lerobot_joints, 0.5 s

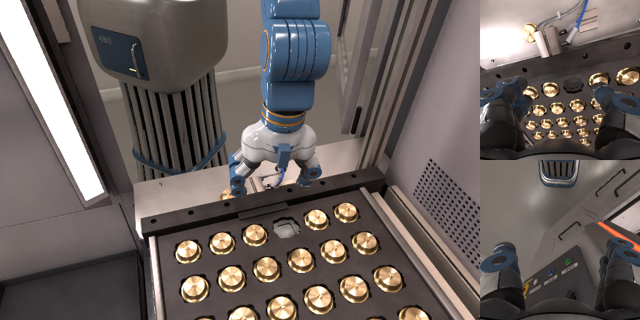R joints -31 38 -1 95 -20 58 -48, 447 34 404, 0 0 -100, 0 100 0, 115, tips 0 -72 116, 15 70 117, -15 70 117. L joints 54 55 13 58 -24 55 -93, 439 599 197, 5 -6 -100, -55 83 -8, 81, tips 0 53 116, 15 -51 117, -15 -51 118. Torso joints 430. Camera 790 748 596, -63 -37 -68, -49 87 -2
{"right_j1.pos": -30.8, "right_j2.pos": 38.2, "right_j3.pos": -0.9, "right_j4.pos": 95.4, "right_j5.pos": -19.8, "right_j6.pos": 58.4, "right_j7.pos": -47.8, "right_grip.pos": 100, "right_thumb_x.pos": 0.0, "right_thumb_y.pos": -71.6, "right_thumb_z.pos": 115.8, "right_index_x.pos": 15.3, "right_index_y.pos": 70.4, "right_index_z.pos": 117.4, "right_middle_x.pos": -15.3, "right_middle_y.pos": 70.4, "right_middle_z.pos": 117.4, "left_j1.pos": 53.7, "left_j2.pos": 55.0, "left_j3.pos": 12.9, "left_j4.pos": 58.0, "left_j5.pos": -23.9, "left_j6.pos": 55.1, "left_j7.pos": -92.8, "left_grip.pos": 71, "left_thumb_x.pos": 0.0, "left_thumb_y.pos": 52.6, "left_thumb_z.pos": 115.9, "left_index_x.pos": 15.4, "left_index_y.pos": -51.3, "left_index_z.pos": 117.4, "left_middle_x.pos": -15.4, "left_middle_y.pos": -51.4, "left_middle_z.pos": 117.7, "t1.pos": 430.0}

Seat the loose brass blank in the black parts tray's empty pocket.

{"right_j1.pos": -30.8, "right_j2.pos": 38.1, "right_j3.pos": -0.9, "right_j4.pos": 95.5, "right_j5.pos": -19.8, "right_j6.pos": 58.3, "right_j7.pos": -47.8, "right_grip.pos": 100, "right_thumb_x.pos": 0.0, "right_thumb_y.pos": -71.6, "right_thumb_z.pos": 115.8, "right_index_x.pos": 15.3, "right_index_y.pos": 70.4, "right_index_z.pos": 117.4, "right_middle_x.pos": -15.3, "right_middle_y.pos": 70.4, "right_middle_z.pos": 117.4, "left_j1.pos": 54.5, "left_j2.pos": 49.7, "left_j3.pos": 15.7, "left_j4.pos": 69.9, "left_j5.pos": -28.6, "left_j6.pos": 51.8, "left_j7.pos": -107.0, "left_grip.pos": 71, "left_thumb_x.pos": 0.0, "left_thumb_y.pos": 52.2, "left_thumb_z.pos": 116.1, "left_index_x.pos": 15.5, "left_index_y.pos": -51.5, "left_index_z.pos": 117.3, "left_middle_x.pos": -15.4, "left_middle_y.pos": -51.5, "left_middle_z.pos": 117.6, "t1.pos": 430.0}
